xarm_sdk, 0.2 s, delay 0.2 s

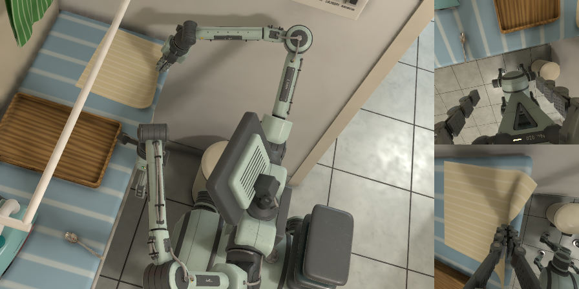R 497 -469 899, 31 -3 -95, -95 8 -31, 1. L 406 30 1081, 0 0 -100, 0 -100 0, 116. Camera 305 618 2393, -4 -49 -87, -96 -23 18
right.set_servo_cartesian([496.7, -469.2, 898.9, -161.8, -0.4, -95.0])
right.set_gripper_position(10)
left.set_servo_cartesian([406.3, 30.1, 1081.4, 179.9, -0.1, 0.1])
left.set_gripper_position(850)

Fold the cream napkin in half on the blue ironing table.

right.set_servo_cartesian([542.1, -473.2, 906.7, -177.8, -0.2, -95.0])
right.set_gripper_position(0)
left.set_servo_cartesian([406.6, 30.2, 1081.2, 179.9, 0.0, 0.2])
